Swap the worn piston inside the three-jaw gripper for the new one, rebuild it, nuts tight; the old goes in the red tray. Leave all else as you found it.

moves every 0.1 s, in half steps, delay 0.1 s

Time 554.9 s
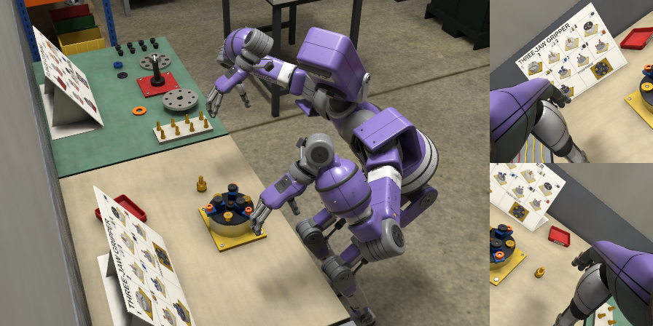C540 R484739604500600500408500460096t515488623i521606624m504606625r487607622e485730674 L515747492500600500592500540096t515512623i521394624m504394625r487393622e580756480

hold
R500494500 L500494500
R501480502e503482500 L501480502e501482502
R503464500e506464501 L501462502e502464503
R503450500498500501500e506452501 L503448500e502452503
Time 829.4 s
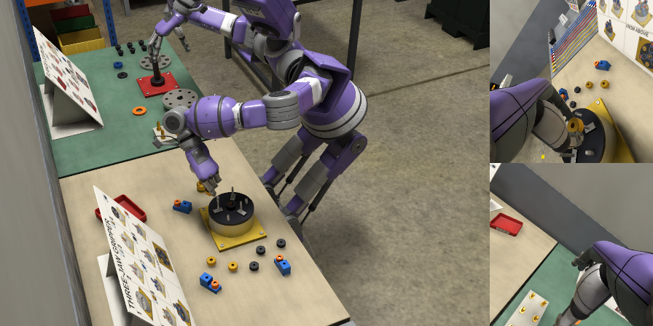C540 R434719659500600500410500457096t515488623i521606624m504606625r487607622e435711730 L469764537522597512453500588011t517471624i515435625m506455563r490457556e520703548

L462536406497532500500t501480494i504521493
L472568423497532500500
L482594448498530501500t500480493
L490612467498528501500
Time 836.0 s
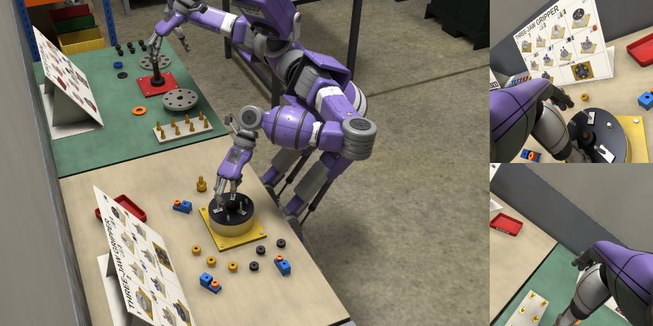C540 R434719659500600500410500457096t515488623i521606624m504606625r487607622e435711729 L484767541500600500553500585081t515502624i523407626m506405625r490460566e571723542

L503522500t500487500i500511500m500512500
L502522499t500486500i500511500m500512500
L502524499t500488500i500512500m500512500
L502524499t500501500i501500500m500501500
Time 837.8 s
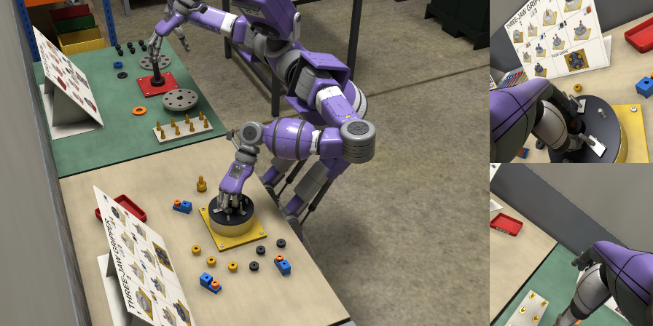C540 R434719659500600500410500457096t515488623i521606624m504606625r487607622e435711729 L484780541500600500553500585028t515474624i523431626m506433625r490460566e571726542

Li501507499m500505500
Lt501493499i500504499m500502499r500500499
Lt502482495i499507497m500505497r500500497
Lt503473491i498510496m500509495
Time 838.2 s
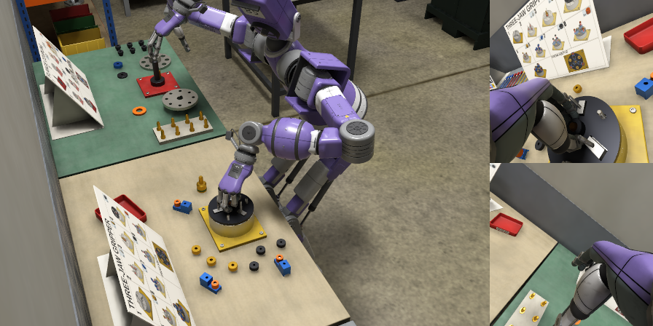C540 R434719659500600500410500457096t515488623i521606624m504606625r487607622e435711729 L484780541500600500553500585025t515475625i524436626m506436626r490460566e571725542

Lt503473491i498512496m500511495r500500497
Li498513496r500500497
Lr500500497
Lr500500497
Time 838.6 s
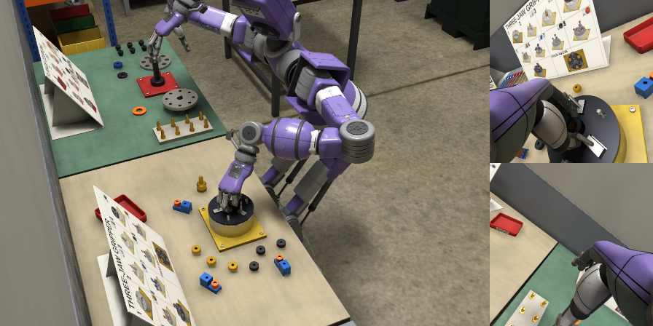C540 R434719659500600500410500457096t515488623i521606624m504606625r487607622e435711729 L484780541500600500553500585022t515472624i524435625m507435625r490460562e571725542

L500498500r500500497
L499496498
Lr500499498
hold
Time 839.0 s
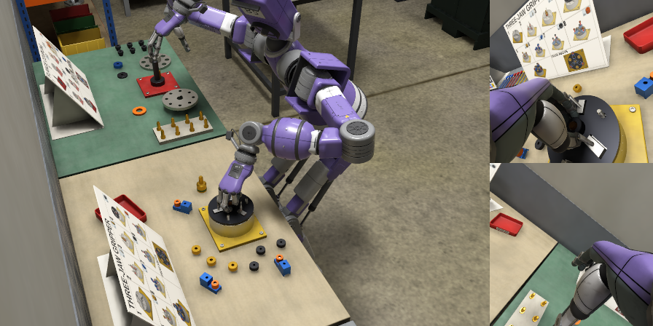C540 R434719659500600500410500457096t515488623i521606624m504606625r487607622e435711729 L484780541500600500553500585022t515472624i525435625m507435625r490460559e571725542

L498498501
Lt503475491r500499499
L498490501
L498474501
L497462500t504475491i497513496m499512495r500499499
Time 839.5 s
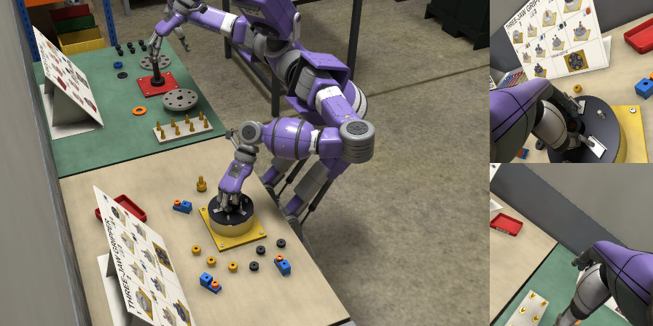C540 R434719659500600500410500457096t515488623i521606624m504606625r487607622e435711729 L484779541500600500553500585022t515472624i525435625m507435625r490458557e571725542

L499456498
L499454498
L499454498
L498456504
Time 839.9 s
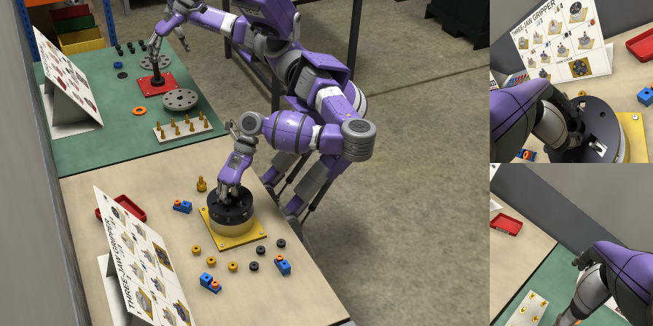C540 R434719659500600500410500457096t515488623i521606624m504606625r487607622e435711729 L484770541500600500553500585022t516472624i524435625m506436625r490457556e571724542

L497456510500502500500
L489462534500508500500
L475476568500516500500e462472494
L464488597500524500500e445462492
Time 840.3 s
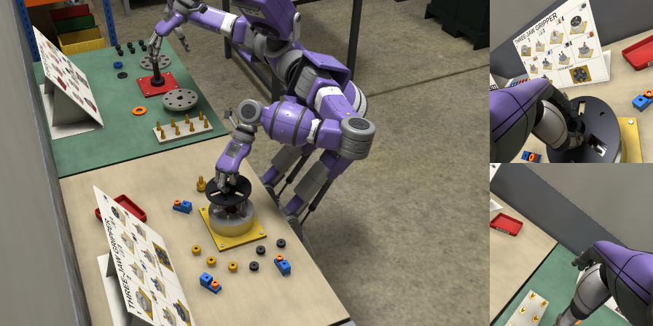C540 R434719659500600500410500457096t515488623i521606624m504606625r487607622e435711729 L482762545499600500557500582022t516472624i524435626m506436625r490457556e569722542

L460496611500528500500
L457500617502532499500t501475492
L455500617502536499500
L453502618500538500500e404458507
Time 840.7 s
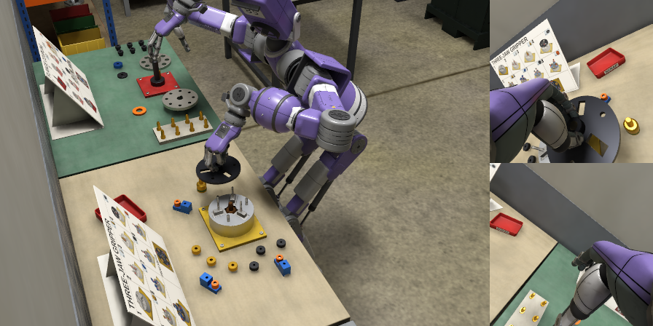C540 R434719659500600500410500457096t515488623i521606624m504606625r487607622e435711729 L474762568500600500572500569022t516472624i524435625m506436625r490457556e556715540

L454500620500540500500
L457508620500540500500
L458524622503540500500e391484527
L459544613503538500500e392494534
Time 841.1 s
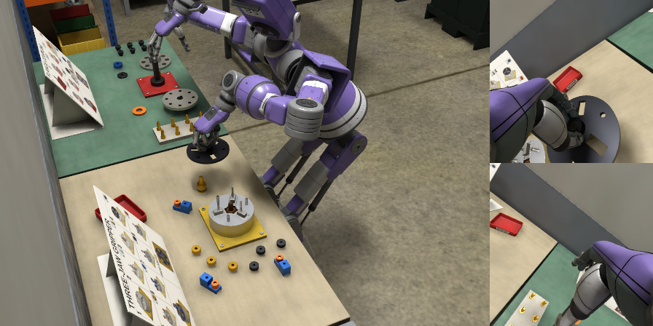C540 R434719659500600500410500457096t515488623i521606624m504606625r487607622e435711729 L464763593500600499589500546022t516472624i524435625m506436625r490457556e535707543

L461560599501536502500
L467580582501534502500
L477598559501530502500
L489598534501524502500e459560509
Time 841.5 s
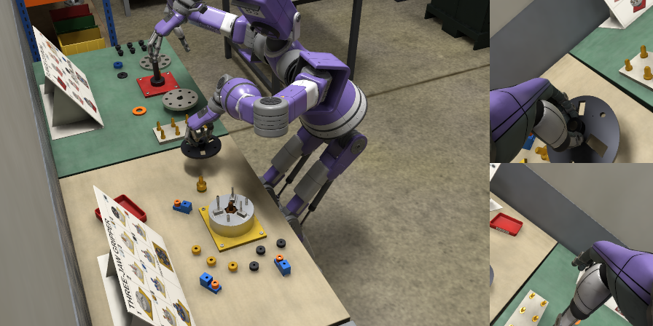C540 R434719659500600500410500457096t515488623i521606624m504606625r487607622e435711729 L457777612500600500597500523022t516472624i524435625m506436625r490457556e513710550

L497590515500516500500e480556503
L500568503500508500500e492542499
L498540497
L500522497
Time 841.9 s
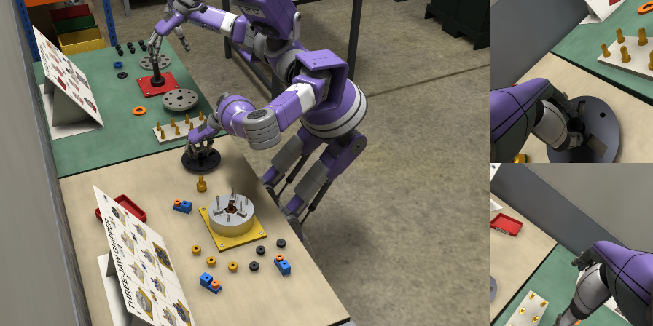C540 R434719659500600500410500457096t515488623i521606624m504606625r487607622e435711730 L456794615500600500599500513022t516472624i524435625m506436625r490457556e507721551

hold
Lt501475491m500511496
hold
hold
hold
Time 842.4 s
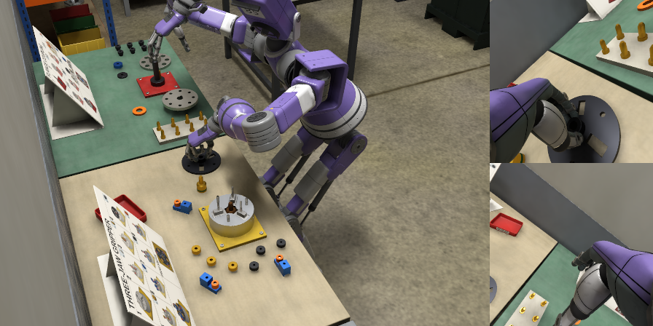C540 R434719659500600500410500457096t515488623i521606624m504606625r487607622e435711729 L456795615500600500599500513022t516472624i524435625m506436625r490457556e507723551

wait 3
L502502499t500487496i499507498m500506498
L499502498t501500500i500501500m500501500
Lt500501500i500499500m500499500
Lt500501500i500498500m500498500
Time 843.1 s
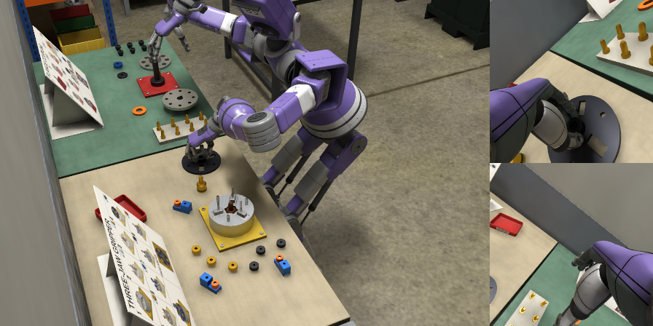C540 R434719659500600500410500457096t515488623i521606624m504606625r487607622e435711729 L456795615500600500599500513024t516474625i524434626m506435625r490457556e507723551

Lt500501500i500498500m500497500
Li500498500
Lm500499500
L500498500i499500500
L500490500
L499478498i500501500
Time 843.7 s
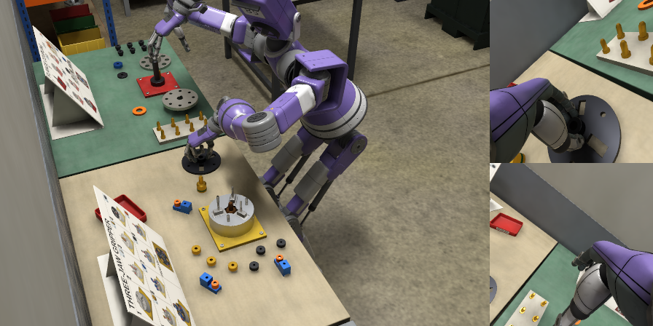C540 R434719659500600500410500457096t515488623i521606624m504606625r487607622e435711729 L456795615500600500599500513029t516475625i523431626m507432625r490457556e507723551

L500458497500498500500r500500501
L502438493500492500500t499500500r500501504e512458496
L510420477500484500500r500501505e531444488
L517402451500478500500t499499500r500501505e558438483
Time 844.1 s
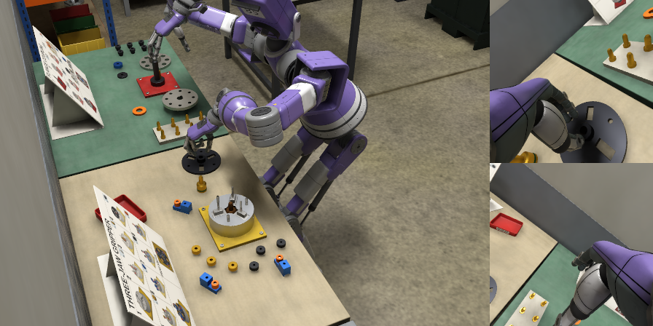C540 R434719659500600500410500457096t515488623i521606624m504606625r487607622e435711729 L456786614500600500599500517028t516475625i524432626m507432625r490458558e509718551

L528404422500472500500r500501505e591450467
L537420402500468500500r500501505e608470466
L543448390502466499500e619490467
L544468381499464498500
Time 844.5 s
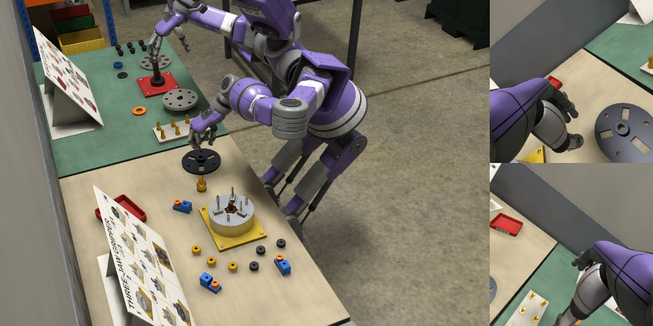C540 R434719659500600500410500457096t515488623i521606624m504606625r487607622e435711730 L463768597499600500593501537027t515474625i524432626m507432625r490459565e526708545

L545484379499464498500
L548496373499462498500
L548502373499464498500
L546502377499466498500
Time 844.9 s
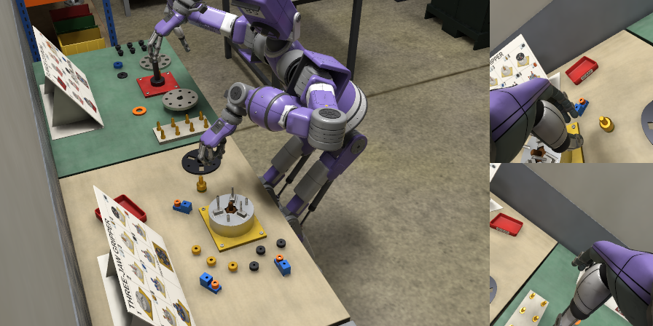C540 R434719659500600500410500457096t515488623i521606624m504606625r487607622e435711730 L472765572500600501581500559027t515474625i524432626m507432625r490459566e550713540

L546500375499468498500
L548498373500470500500
L539518398498476501500
L523550436497486500500
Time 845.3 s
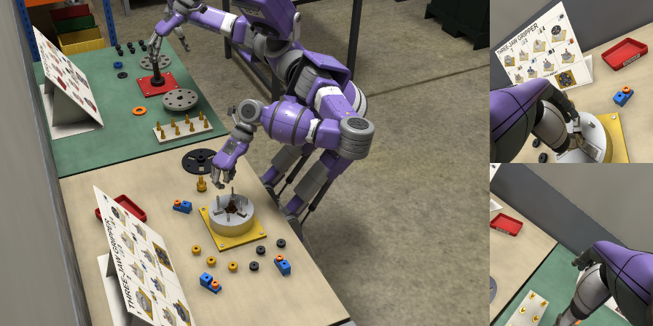C540 R434719659500600500410500457096t515488623i521606624m504606625r487607622e435711730 L482765547499600501566500575027t515474625i524432626m507432625r490459566e569722542

L511564471497494500500
L504556489
L502540499
L500532500500500500500
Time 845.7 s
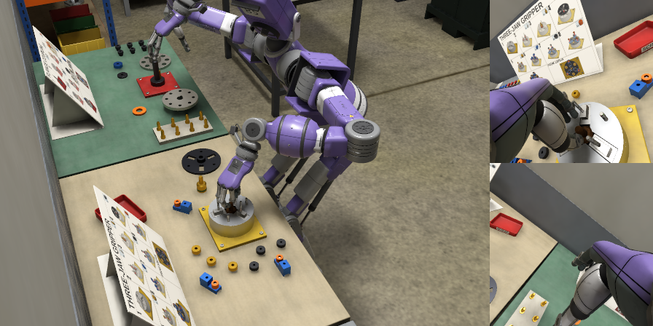C540 R434719659500600500410500457096t515488623i521606624m504606625r487607622e435711729 L484776541500600500562500578027t515474625i524432626m507432625r490459566e574726543

L498522501
L498510501
hold
hold
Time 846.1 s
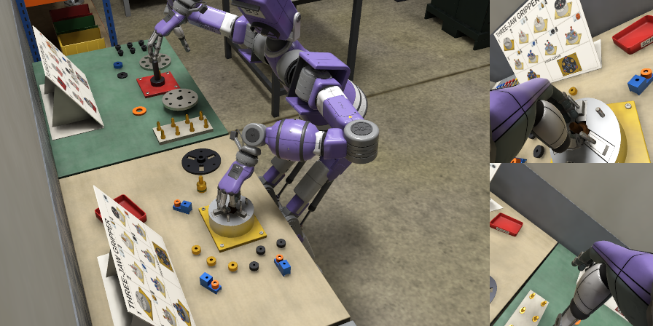C540 R434719659500600500410500457096t515488623i521606624m504606625r487607622e435711729 L484780541500600500562500578027t515474625i524433626m507432625r490459566e574727543

Lt500494500i500506500m500505500
hold
Lt500494500i500506500m500505500
Lt500495500i500506500m500505500
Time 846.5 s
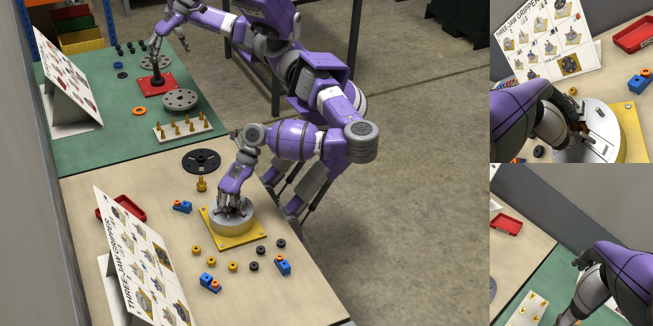C540 R434719659500600500410500457096t515488623i521606624m504606625r487607622e435711729 L484780541500600500562500578017t515469625i524438626m507436625r490459566e574727543

Lt500495500i500506500m500505500
Lt500495500i500506500m500505500
Lt500499500i500507500m500505500
Lt500500499i500502499m500505500
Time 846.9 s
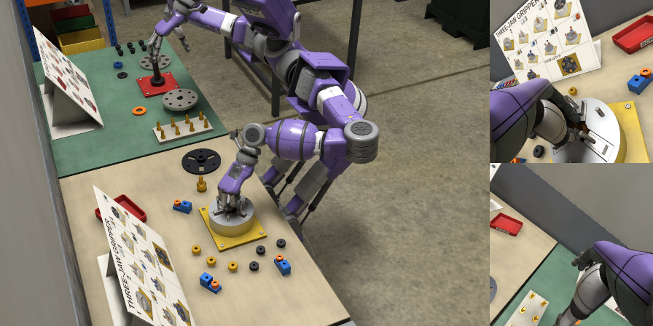C540 R434719659500600500410500457096t515488623i521606624m504606625r487607622e435711729 L484780541500600500562500578008t515466625i524443626m507442626r490459566e574727543

Lt500494498i499504498m500502499
Lt501486496i499505498m499503498r500500498
Lt502480494i498507497m499505496r500500497
Li498509497m499507496
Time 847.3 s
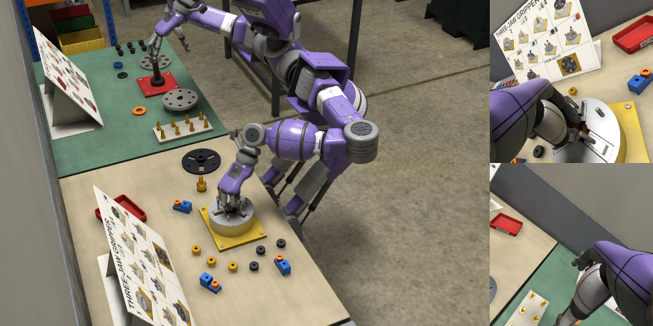C540 R434719659500600500410500457096t515488623i521606624m504606625r487607622e435711729 L484780541500600500563500578006t515465625i524445626m506443626r490459565e574727543

Lm500508496r500500497
L502492499r500500497
L502476499
L500460500r500500497
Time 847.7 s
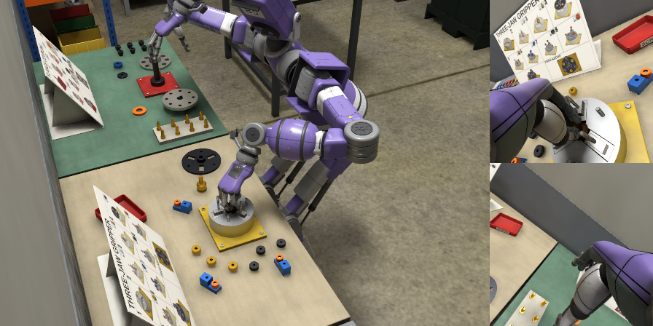C540 R434719659500600500410500457096t515488623i521606624m504606625r487607622e435711729 L484779541500600500562500578005t515463624i524445626m506443625r490459561e574727543

L498452501
L500450500
L500450500r500499498
L497446500
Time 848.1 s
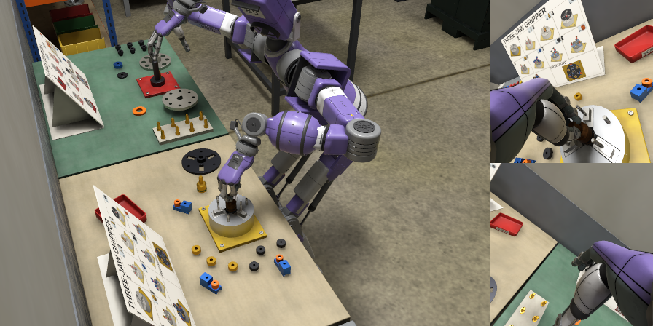C540 R434719659500600500410500457096t515488623i521606624m504606625r487607622e435711729 L484770541500600500562500578005t515463624i524445626m506443625r490459558e574726543

L490436500
L466432502500502500500r500499499
L431440506500504500500e423454486
L398460509500506500500e399448485
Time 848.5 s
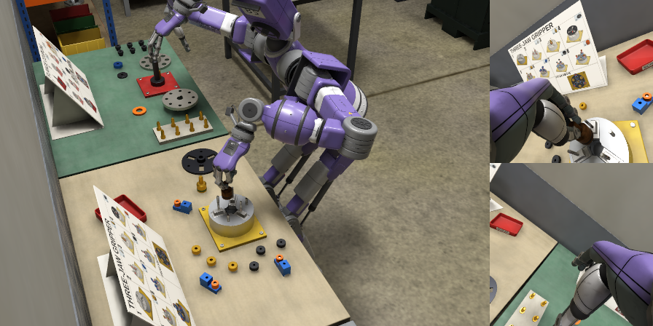C540 R434719659500600500410500457096t515488623i521606624m504606625r487607622e435711729 L480757541499600500563500578005t515463624i524445626m506443625r490458557e570722542

L379480508499506498500e384448492
L375496509500506500500e383460500
L375498506498506501500e383466510
L377500508500506503500
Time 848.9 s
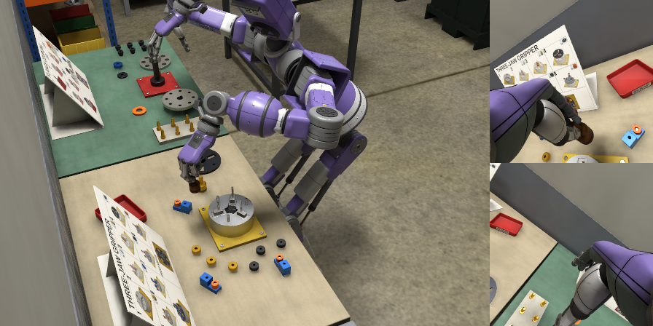C540 R434719659500600500410500457096t515488623i521606624m504606625r487607622e435711729 L455753543501600500566499575005t515463624i524445626m506443625r490458556e548712540

L373504510498508501500
L376506514498506501500t503484494i497510496r499499499
L375508512500506503500
L373518510500506503500e389506549
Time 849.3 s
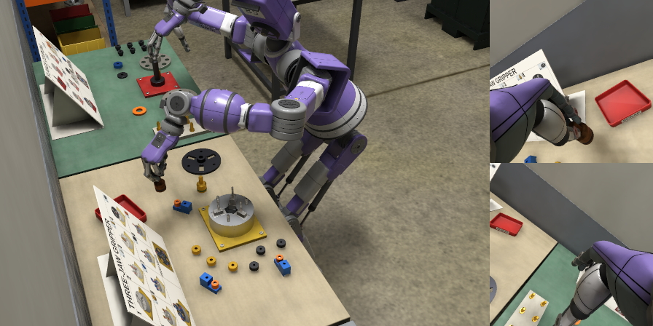C540 R434719659500600500410500457096t515488623i521606624m504606625r487607622e435711729 L430754545501600500570499572004t515463624i524445626m506443625r490457556e524709545

L378532507500506503500e392514557
L388550506498506501500e403526561
L407566504498506501500
L434572503
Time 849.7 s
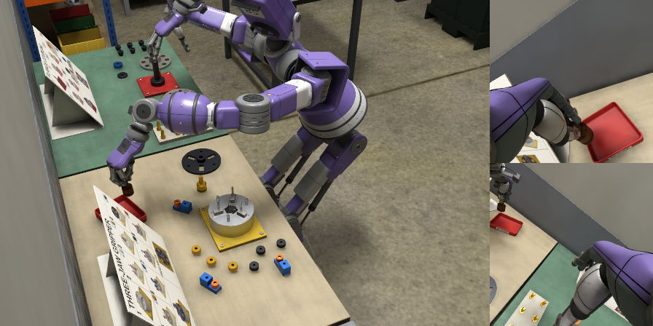C540 R434719659500600500410500457096t515488623i521606624m504606625r487607622e435711729 L406761547501600501573499569005t515463624i524445626m506443625r489457555e502712557

L467564500498502504500
L490542497
L500520497
hold
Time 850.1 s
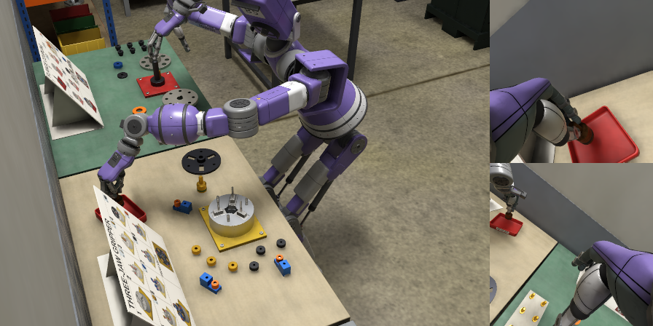C540 R434719659500600500410500457096t515488623i521606624m504606625r487607622e435711729 L399772547500600500574500567005t515463624i524445626m506443625r489457555e493719563

hold
hold
L498518501
L497538502
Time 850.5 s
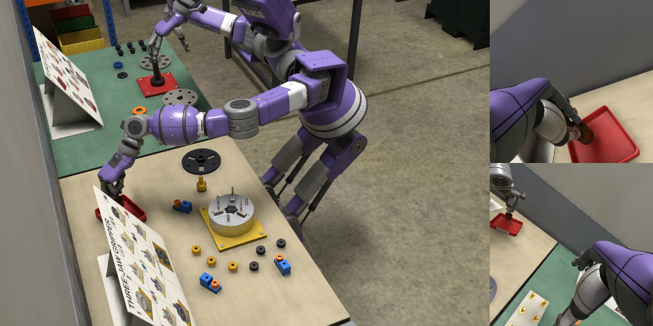C540 R434719659500600500410500457096t515488623i521606624m504606625r487607622e435711729 L399773547499600500574501567004t515463624i524445626m506443625r489457555e493720562

L497554502
L498552501
L501546502
L500532500
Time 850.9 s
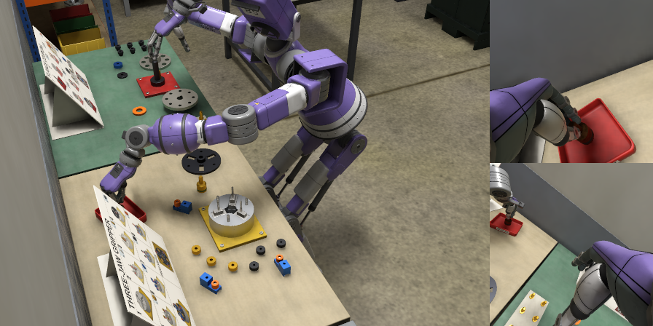C540 R434719659500600500410500457096t515488623i521606624m504606625r487607622e435711729 L399784547500600500574500567005t515463624i524445626m506443625r489457555e492725563

L500516500
hold
hold
hold
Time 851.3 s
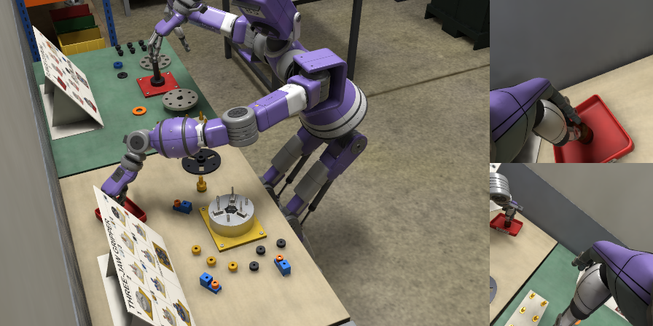C540 R434719659500600500410500457096t515488623i521606624m504606625r487607622e435711729 L399786548499600500574501567005t515464624i524445626m506443625r489457555e492727563

L500500500
hold
hold
hold
L500498500
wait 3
Lt502485495
L500502500t501493498i499505498m500504498
Lt500501500i500499500m500499500
L501502502
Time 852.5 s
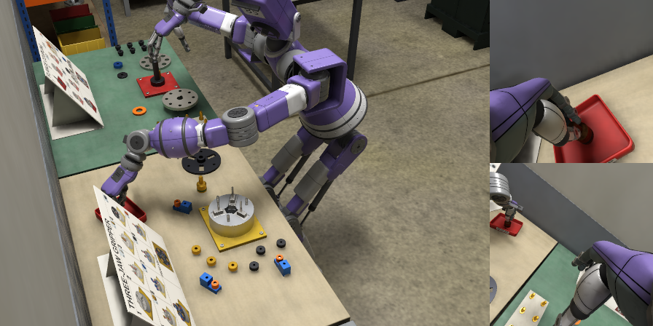C540 R434719659500600500410500457096t515488623i521606624m504606625r487607622e435711729 L399786547499600500574501567005t515464624i524445626m506443625r489457555e492727563

Lt500501500i500498500m500498500
L500502500t500501500i500498500m500498500
Lt500503500i500497500m500497500
Lt500509499i499488499m500491500r500502504
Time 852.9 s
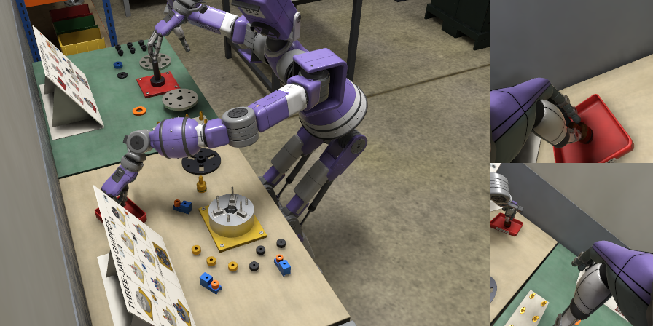C540 R434719659500600500410500457096t515488623i521606624m504606625r487607622e435711729 L399787548499600500574500567010t515466625i524443626m506440625r489457555e492727563

Lt501513500i499485500m500487500r500501505
Lt500510500i500488500m500490500r501501505
Lt500505500r501501506
Li500499500m500499500
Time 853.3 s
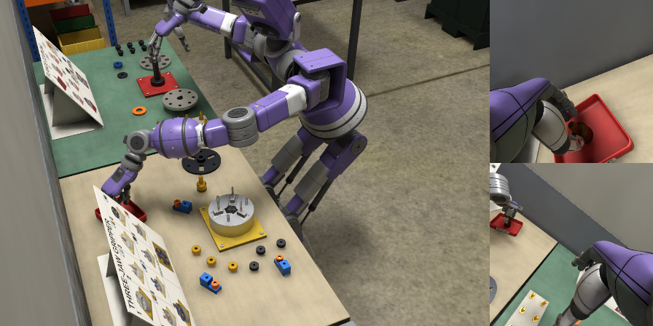C540 R434719659500600500410500457096t515488623i521606624m504606625r487607622e435711729 L399787548499600500574500567035t515478624i524428626m506428625r490458561e492727563

Lr500501504
hold
L500498500
L500486500
L500468500
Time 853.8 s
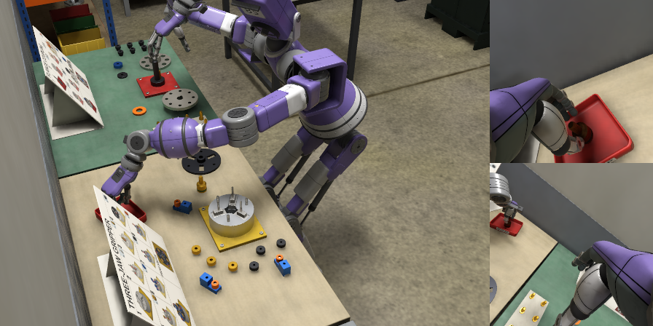C540 R434719659500600500410500457096t515488623i521606624m504606625r487607622e435711729 L399787548499600500574500567036t515479624i524428626m506428625r490459565e492727563

L513456507500504500500
L536452520500508500500
L564458533500512500500
L591470545502518499500e580468440
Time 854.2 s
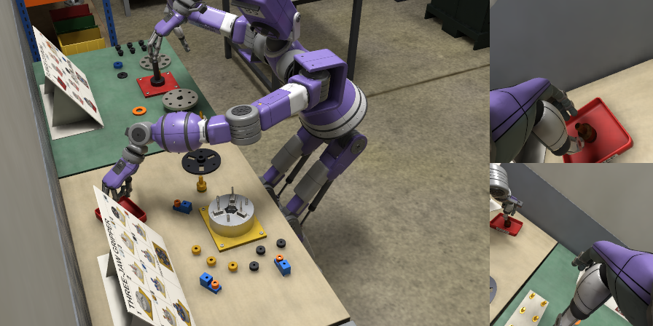C540 R434719659500600500410500457096t515488623i521606624m504606625r487607622e435711730 L402779549499600500576501565036t515479624i524428626m506428625r490459566e496723559

L606486554502522499500e591474441
L608494557502524499500
L608498557500524497500
L605500553500524497500
